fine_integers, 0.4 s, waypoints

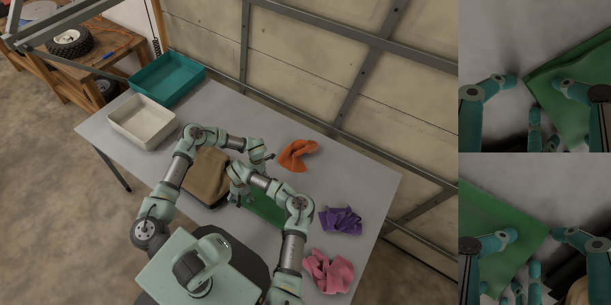R 436 141 840, 4 -8 -100, -3 100 -9, 53, tips 0 -34 146, 30 17 147, -30 17 146. L 568 146 838, 1 -9 -100, 4 -100 9, 53, tips 0 34 147, 30 -18 147, -30 -17 147. Base. Camera 1 -114 1959, 45 33 -83, 59 -81 0
43618,14087,84048,-564,31036,-1318,5290,0,-3424,14623,3011,1737,14679,-2971,1723,14633,56845,14555,83754,30546,583,75,5345,0,3444,14669,3033,-1752,14722,-3012,-1725,14683,0,0,0

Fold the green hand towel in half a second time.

43623,13986,83651,-569,31035,-1318,5357,0,-3501,14711,3002,1689,14674,-2977,1735,14627,56803,14533,83447,30555,585,65,5332,0,3425,14671,3025,-1762,14610,-3011,-1682,14674,10,-2,1
